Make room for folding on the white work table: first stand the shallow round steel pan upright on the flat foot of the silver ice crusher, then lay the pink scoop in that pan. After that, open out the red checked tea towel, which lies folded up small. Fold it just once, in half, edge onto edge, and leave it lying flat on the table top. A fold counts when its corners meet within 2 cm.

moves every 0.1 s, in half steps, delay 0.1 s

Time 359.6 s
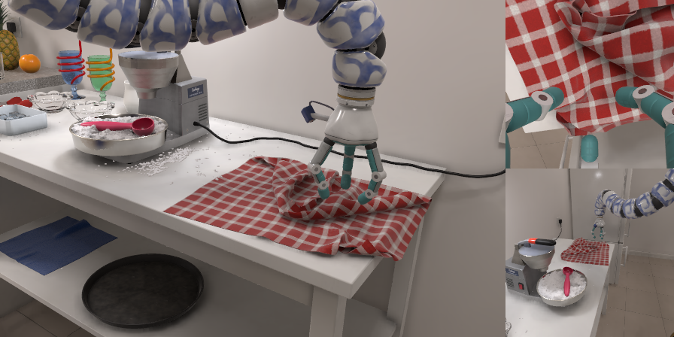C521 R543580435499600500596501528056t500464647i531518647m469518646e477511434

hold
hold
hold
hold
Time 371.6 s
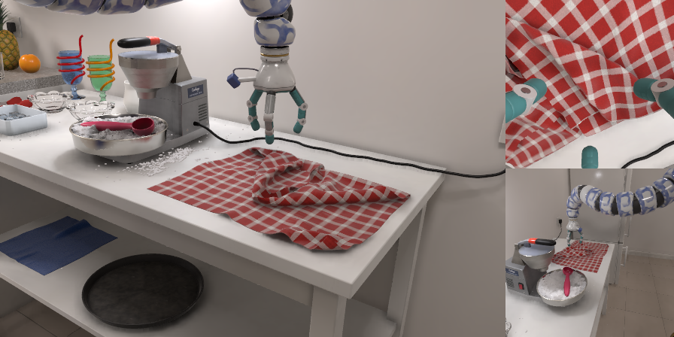C521 R515573497505600503522496597090t500447647i546527646m454526647e449500472

hold
hold
hold
hold
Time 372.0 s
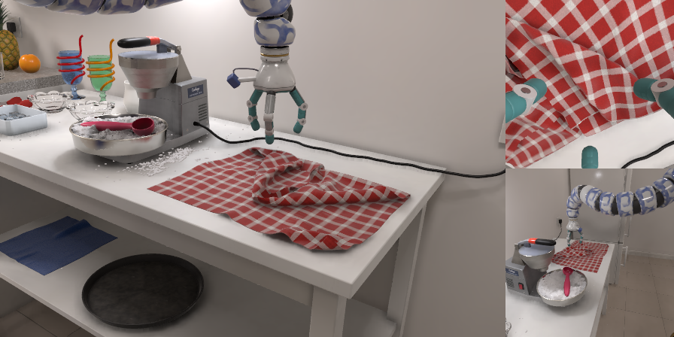C521 R515573497505600503522496597090t500447647i546527646m454526647e449500472

hold
hold
hold
hold
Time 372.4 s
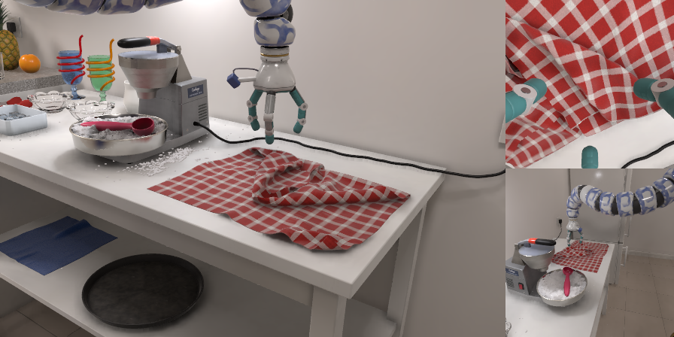C521 R515573497505600503522496597090t500447647i546527646m454526647e449500472

hold
hold
hold
hold
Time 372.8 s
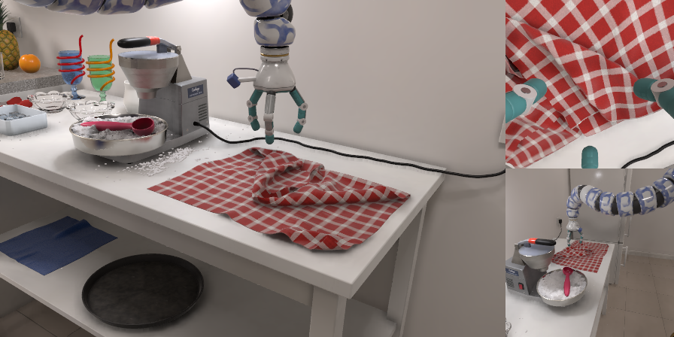C521 R515573497505600503522496597090t500447647i546527646m454526647e449500472

R499498498502506499500t500502500i498499500m502499500
R502500499500516500500t500512500i489494500m510494500
R504502499500528500500
R506502500499536503500t500512500i490494500m510494500
